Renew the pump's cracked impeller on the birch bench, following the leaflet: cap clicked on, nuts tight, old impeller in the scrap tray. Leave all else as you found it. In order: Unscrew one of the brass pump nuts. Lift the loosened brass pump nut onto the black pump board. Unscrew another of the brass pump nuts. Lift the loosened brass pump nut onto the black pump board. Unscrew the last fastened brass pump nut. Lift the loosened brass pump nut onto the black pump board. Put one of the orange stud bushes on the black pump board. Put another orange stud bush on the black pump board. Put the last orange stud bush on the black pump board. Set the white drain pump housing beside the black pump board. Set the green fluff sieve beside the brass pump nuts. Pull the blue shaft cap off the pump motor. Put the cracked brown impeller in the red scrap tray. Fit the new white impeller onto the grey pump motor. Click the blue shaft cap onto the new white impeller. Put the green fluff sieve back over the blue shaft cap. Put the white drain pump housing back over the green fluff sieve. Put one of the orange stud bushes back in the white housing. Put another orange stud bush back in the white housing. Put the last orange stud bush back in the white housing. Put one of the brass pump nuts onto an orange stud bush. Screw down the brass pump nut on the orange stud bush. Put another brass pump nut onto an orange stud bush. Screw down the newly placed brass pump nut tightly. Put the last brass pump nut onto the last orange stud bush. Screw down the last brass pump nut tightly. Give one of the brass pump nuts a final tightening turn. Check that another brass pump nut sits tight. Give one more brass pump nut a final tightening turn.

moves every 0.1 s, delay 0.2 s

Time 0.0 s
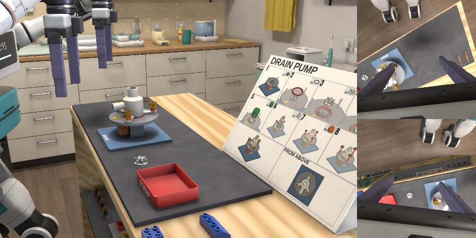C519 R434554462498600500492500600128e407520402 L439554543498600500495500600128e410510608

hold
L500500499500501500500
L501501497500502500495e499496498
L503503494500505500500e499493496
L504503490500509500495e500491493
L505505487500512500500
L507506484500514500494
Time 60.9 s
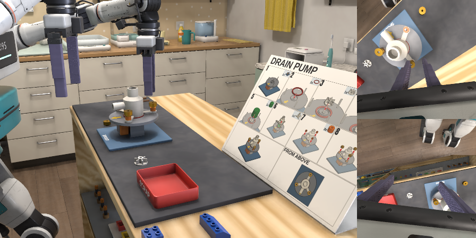C519 R434554462498600500492500600128e407520402 L477572518497600500514500599034e420517564

L503515495501510499500
L501516499500506499500
L500514499500503500500
L500509500500501500500
L500505499
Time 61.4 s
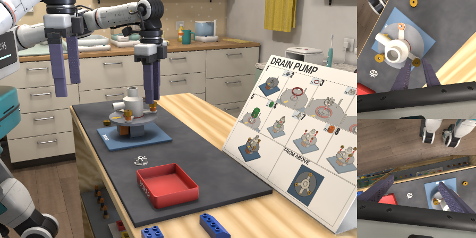C519 R434554462498600500492500600128e407520402 L478578514498600501536500593034e420521557

hold
L500501500
hold
hold
L500500500500500500467
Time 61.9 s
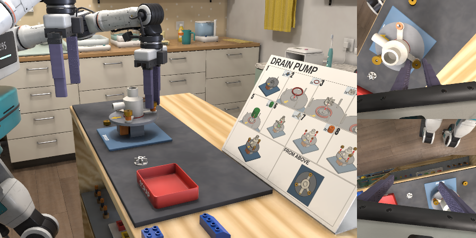C519 R434554462498600500492500600128e407520402 L478581514498600501537500593034e420522558

hold
hold
hold
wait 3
L501500500500497500500
L501499499500494500500
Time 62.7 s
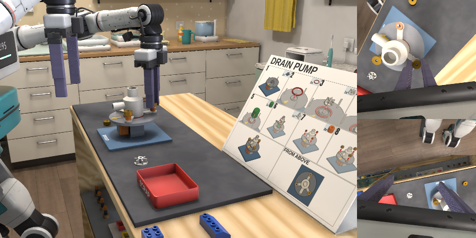C519 R434554462498600500492500600128e407520402 L478581514498600501537500593024e420522558

L501499499500490500500
L501499500500487500500
L501499500500484499500
L501499500500480499500
L501499500500475500500
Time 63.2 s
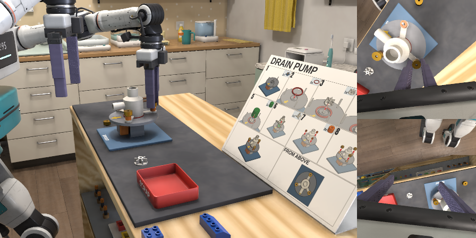C519 R433554462498600500492500600128e407520402 L479581514497600501524500597024e420522557

L501499500500469500500
L501499500500461500500
L501499500500455500500
L501499500500452500500
L501499500500452500500
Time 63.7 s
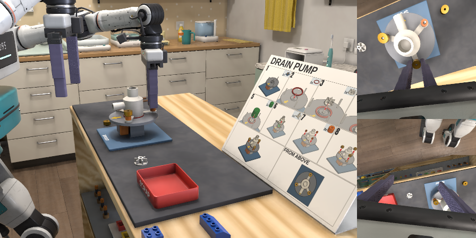C519 R433554462498600500492500600128e407520402 L479581513497600499470500596024e420522557

L500500500500452500500
L500500500500451500500
L500500500501452500500
L500499500501452500500
L500499500500452500500
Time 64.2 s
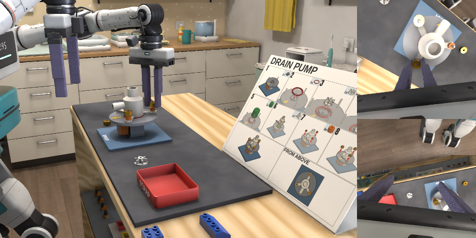C519 R434554462498600500492500600128e407520402 L482581512499600497406500534024e420522558

L500499500500452500500
L500499500500452500500
L499499500500452500500e499495501
L499499500500452500500
L499499500500452500500
